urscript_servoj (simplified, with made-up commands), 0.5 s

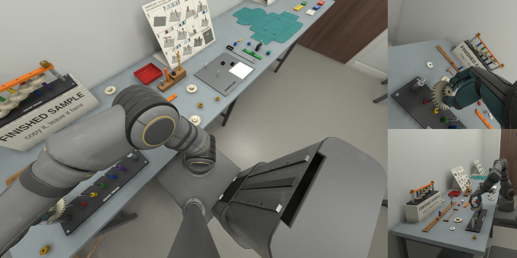R joints -41 17 46 90 -51 77 93, 242 415 141, 0 0 -100, 100 6 0, 19, tips 13 24 104, 20 55 105, 5 55 105. Torso joints 420. Base. Camera -18 115 551, 31 -32 -90, -72 -69 0
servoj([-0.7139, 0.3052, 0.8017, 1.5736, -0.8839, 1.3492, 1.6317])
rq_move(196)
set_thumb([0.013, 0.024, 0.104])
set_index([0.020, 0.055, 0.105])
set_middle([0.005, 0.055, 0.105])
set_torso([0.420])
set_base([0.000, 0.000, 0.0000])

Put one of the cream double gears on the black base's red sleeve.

servoj([-0.7163, 0.3129, 0.7906, 1.6403, -0.9022, 1.2970, 1.6846])
rq_move(244)
set_thumb([0.013, 0.033, 0.101])
set_index([0.019, 0.050, 0.104])
set_middle([0.006, 0.049, 0.103])
